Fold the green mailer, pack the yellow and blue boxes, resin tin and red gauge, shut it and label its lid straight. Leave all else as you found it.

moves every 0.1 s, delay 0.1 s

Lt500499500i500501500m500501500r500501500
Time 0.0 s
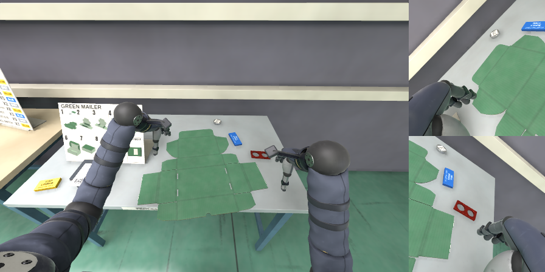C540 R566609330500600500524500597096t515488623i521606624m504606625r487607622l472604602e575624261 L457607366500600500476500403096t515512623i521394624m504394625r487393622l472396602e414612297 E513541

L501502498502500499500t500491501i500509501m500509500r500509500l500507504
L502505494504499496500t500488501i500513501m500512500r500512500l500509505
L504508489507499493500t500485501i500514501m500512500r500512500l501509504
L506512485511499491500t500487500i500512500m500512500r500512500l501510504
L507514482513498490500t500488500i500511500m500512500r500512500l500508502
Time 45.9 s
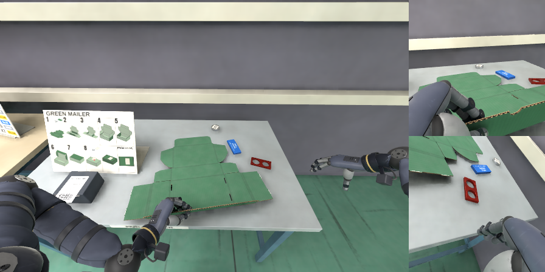C540 R626634340500600499434501575096t515488623i521606624m504606625r487607622l472604602e621594250 L485634309562572532509534407000t516462624i523449625m505449624r487450622l473450609e386584296 E513541

R498500501 B500500503
R497500503500499500500 L501499500 B500500505
R496500504 L502500501 B500500508
R496500504 L503500501499501500500 B500500510
R496500504500499500500 L504500500 B500500511
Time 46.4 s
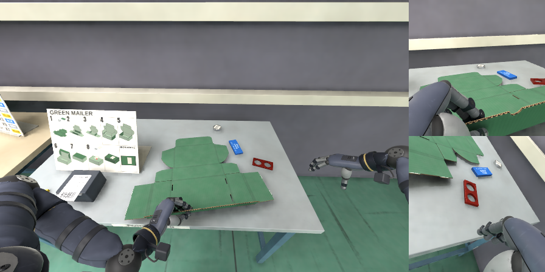C540 R624634342500600500433501575096t515488623i521606624m504606625r487607622l472604602e620594252 L486634309562572532509534406000t516462624i523449625m505449624r487450623l473450609e386584296 E513541

R497500503 L505499500500502500500 B500500512
R497500503500499500500 L507499500500502500500l501502499e505499506 B500500514
R496499503 L508500501500502500500e507499507 B500500516
R496500504500499500500 L508500501500503500500e506501506 B500500518
R496500503 L509500501500503500500e505502506 B500500519
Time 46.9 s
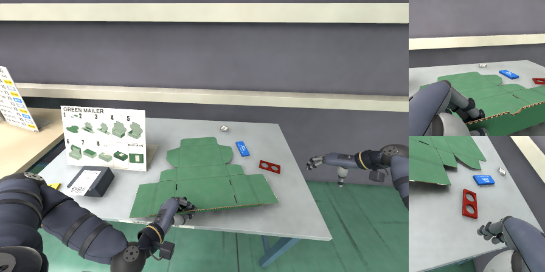C540 R623634344500600499432501573096t515488623i521606624m504606625r487607622l472604602e619594254 L489634309563572529505534406000t515462624i523449625m505449624r487450622l473451609e389585299 E513541

R497499503 L510500501500503500500 B500500520
R498499502 L512499501500503500500t500480492i496513494r501505497 B500500520
R498500502500499500500 L512500501500504500500 B500500522
R498500502 L513500500500504500500 B500500523
R498500502 L513500500500504500500t502480492i500514494r501504498 B500500523
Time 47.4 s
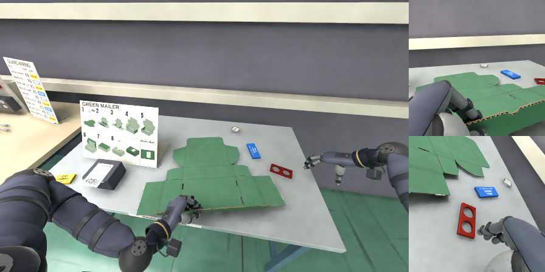C540 R621634345500600499431501572096t515488623i521606624m504606625r487607622l472604602e618594256 L496634309565572525498534406000t514462624i519449625m505449624r487451622l473451609e393586303 E513541

R498500501 L514499500500504500500 B500500523
L514499500500505500500 B500500524
R499500501 L514500500500505500500 B500500524
L514500499500504500500 B500500524
L515499499500504500500t503480492r500503498l499500500 B500500524
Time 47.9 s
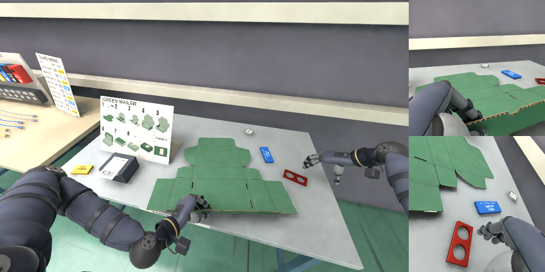C540 R621634346500600499431501572096t515488623i521606624m504606625r487607622l472604602e618594256 L504634309567572519490534407000t514462624i520449625m505449624r488451622l473452609e398587306 E513541

L515499499500505500500 B500500523
R500500499 L515500499500505500500e512498510 B500500523
R501500498 L515500498500505500500 B500500522
L514500498499504500500 B500500521
R502499498 L513500498500504500500 B500500520
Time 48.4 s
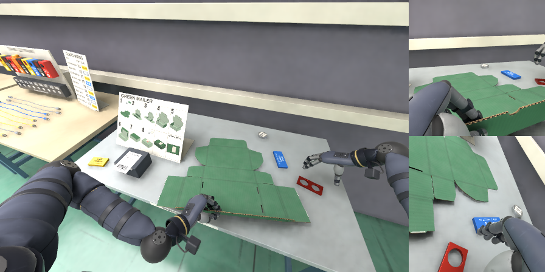C540 R621634346500600499431501572096t515488623i521606624m504606625r487607622l472604602e618594256 L512634308569572513482534408000t514462624i520449625m505449624r487451621l473452609e404587311 E513541

R502499498 L513499498500504500500 B500500519
R502500498500501500500 L512499498500504500500 B500500517
R503500497 L512499497500504500500r501502499 B500500516
R504500497 L511500497500504501500 B500500514
R503500497 L509500498500503501500 B500500513
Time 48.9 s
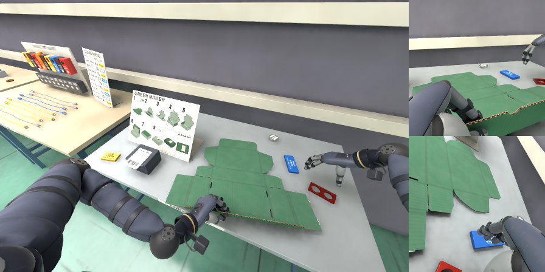C540 R622634344500600499432501573096t515488623i521606624m504606625r487607622l472604602e619594255 L519634307569572508475534409000t514462624i520449625m505449624r487451621l472452609e409588314 E513541

R503500497500501500500 L509500498500503500500 B500500511
R503499497 L508500498 B500500509
R504499496500501500500 L506499498500502500500 B500500507
R504500496 L505500498500502500500 B500500506
R503500496500501500500 L504500498500502500500
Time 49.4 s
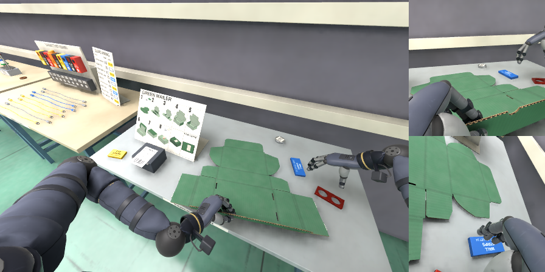C540 R624634343500600499433501574096t515488623i521606624m504606625r487607622l472604602e620594253 L523634306569572505471534411000t515462624i520449625m505449624r488451621l473452609e412588315 E513541

R503500496 L504500499
R504500495500501500500 L503499499500501500500
R504500496 L502499499500501500500t504480492i500515493r500501500
R502500498
L501500500
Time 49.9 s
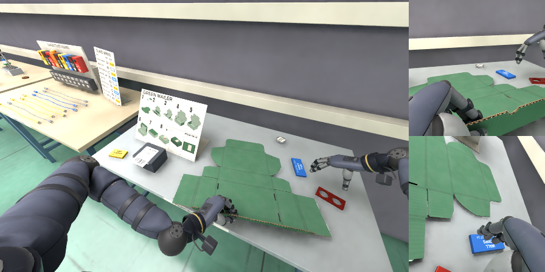C540 R626634341500600499434501575096t515488623i521606624m504606625r487607622l472604602e621594251 L524634305569572504469534411000t515462624i521449625m505449624r488451621l473452609e413588316 E513541

hold
hold
hold
Rt505503501i500503499
Rt533524501i501513494m500508499r500503499
Rt556554489i503522488m500520496r499512496l498504497
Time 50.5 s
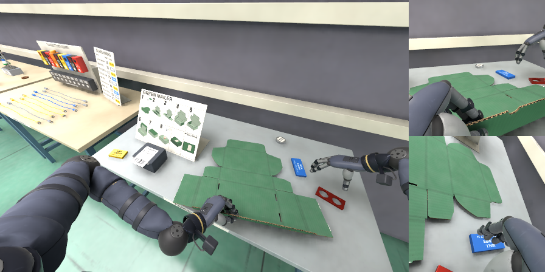C540 R626634341500600499434501575096t519490624i521608623m504607625r487607622l472604602e621594251 L525634305569572504469534411000t515462624i521449625m505449624r487451621l473452609e414588316 E513541

Rt551579468i505531477m500538484r497524488l494507495
Rt513586454i504524480m500535480r496527484l491513489
Rt484564462m500519487l491515486
Rt479534479m500509491r498510492l494511489
Ri501504495m500505495r499508492
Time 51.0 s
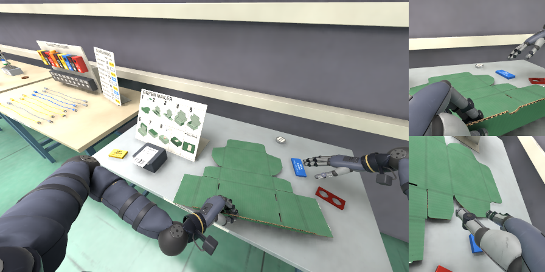C540 R626634341500600499434501575032t565597578i526638603m504649606r483638605l463616593e621594251 L525634305569572504469534411000t515462624i521449625m505449624r487451621l473452609e414588316 E513541

Rt493503500r499506493l498504496
Rt497502500l498505494 E491503
Rl499504495 E468510
Ri500504496 E439519
E418526
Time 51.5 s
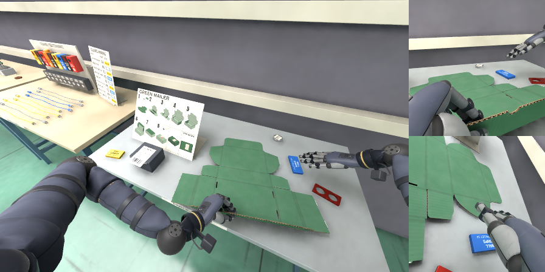C542 R613633354500600499426501567028t556604574i526640602m504654602r482645597l461620588e618593265 L516633308569572511479534408000t515462624i521449625m505449624r487451621l473452609e405587306 E507543

E419526
Ri501503496 E442519
hold
hold
hold
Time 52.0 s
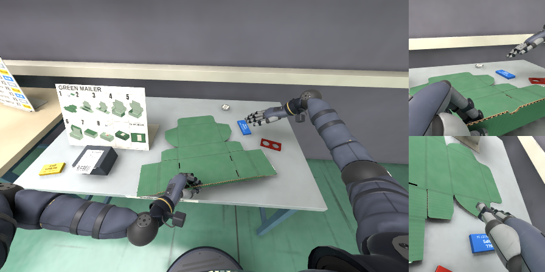C548 R573631383500600500410501543029t556604574i527642599m504654602r482645597l461620589e603592298 L493631310563572530506534406000t515462624i521449625m505449624r487451621l473452609e387586277 E490548

Ri500503496
Ri500503497
Ri500502497
R500500500i500502497
R499504501500499501500i500499500 L500499499502500500500
